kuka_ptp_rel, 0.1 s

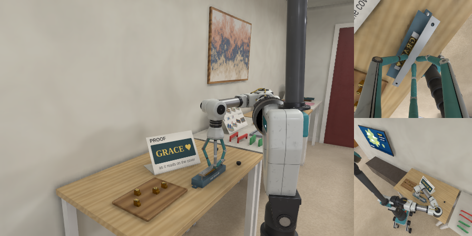R joints 79 96 -79 140 -92 87 66, 264 -323 69, 0 0 -100, -93 37 0, 22, tips 0 -23 199, 11 10 197, -11 10 198. Torso joints 307. Base. Camera 160 769 544, 26 -94 -21, -96 -26 0

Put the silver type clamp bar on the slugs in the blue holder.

PTP_REL {A1 -0.08, A2 0.02, A3 -0.07, A4 0.13, A5 -0.30, A6 -0.18, A7 0.12}
GRIP(7.4)
